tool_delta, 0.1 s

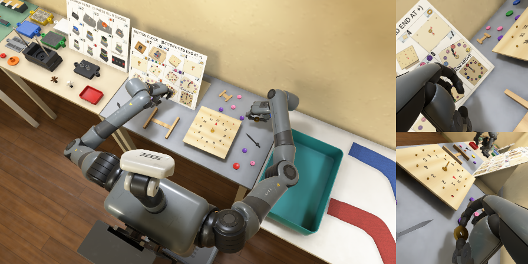R 242 1214 672, 2 100 -1, -92 2 39, 11, tips 17 27 108, 25 64 109, 6 44 64, -13 42 57. L -212 1174 764, 0 100 0, -70 0 -72, 12, tips 17 -27 107, 26 -66 109, 6 -44 75, -13 -40 67. Base. Camera 1283, -3 89 45, 100 4 0

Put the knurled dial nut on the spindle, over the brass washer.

R531544472500500463489t501504498i500494497m500500501r500500500 L500500500500500500499t500500500i500500500m500500500r500501500 B500500500
